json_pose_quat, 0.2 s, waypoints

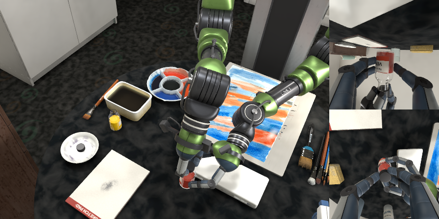R 664 1 152, -1 0 -100, -100 -5 1, 17, tips 0 -17 144, 12 16 146, -12 18 146. L 657 2 94, 76 -55 -35, 59 81 0, 31, tips 0 26 145, 12 -23 146, -12 -23 146. Camera 1043 170 835, -56 -36 -75, -54 84 0
{"right": {"position": [0.664, 0.001, 0.152], "rotation": [0.001, 0.726, -0.688, -0.004], "gripper": 0.017, "thumb": [0.000, -0.017, 0.144], "index": [0.012, 0.016, 0.146], "middle": [-0.012, 0.018, 0.146]}, "left": {"position": [0.657, 0.002, 0.094], "rotation": [0.543, 0.253, 0.781, -0.176], "gripper": 0.031, "thumb": [0.000, 0.026, 0.145], "index": [0.012, -0.023, 0.146], "middle": [-0.012, -0.023, 0.146]}}

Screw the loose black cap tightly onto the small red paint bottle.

{"right": {"position": [0.662, -0.001, 0.147], "rotation": [0.001, 0.563, -0.826, 0.000], "gripper": 0.002, "thumb": [0.000, -0.006, 0.140], "index": [0.012, 0.007, 0.142], "middle": [-0.012, 0.008, 0.143]}, "left": {"position": [0.656, 0.003, 0.097], "rotation": [0.545, 0.252, 0.780, -0.177], "gripper": 0.017, "thumb": [0.000, -0.008, 0.130], "index": [0.012, 0.007, 0.133], "middle": [-0.012, 0.007, 0.131]}}
